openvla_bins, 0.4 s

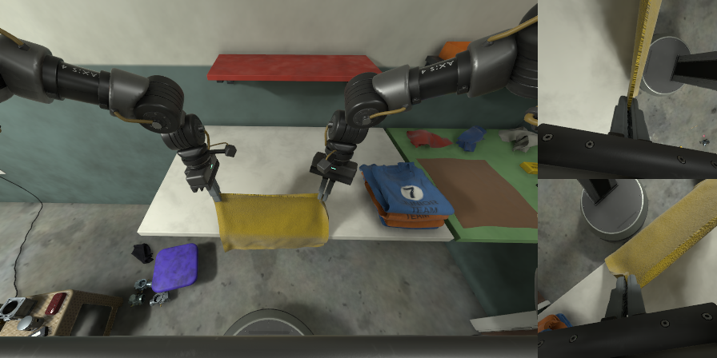R 160 49 568, -13 83 55, -90 -33 29, 4. L -151 51 565, 20 75 63, -1 64 -77, 3. Base. Head 0 49. Camera 1392, 0 -66 -75

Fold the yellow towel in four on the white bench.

129 121 166 134 132 128 3 128 122 169 128 128 128 0 128 128 128 128 128
